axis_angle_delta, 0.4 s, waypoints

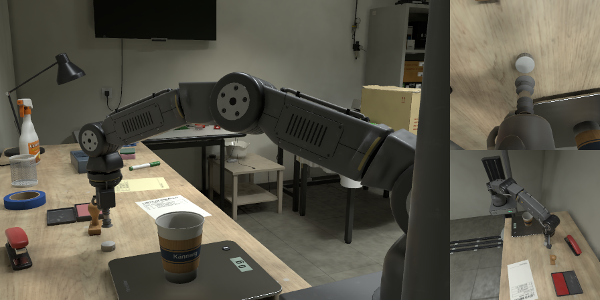R 590 383 56, 0 0 -100, 0 -100 0, 40. Camera -332 482 414, 90 -37 -20, -38 -92 0

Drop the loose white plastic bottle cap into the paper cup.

position: 0.1 0.0 -3.4; rotation: 0.57 -0.82 -0.04 0.1
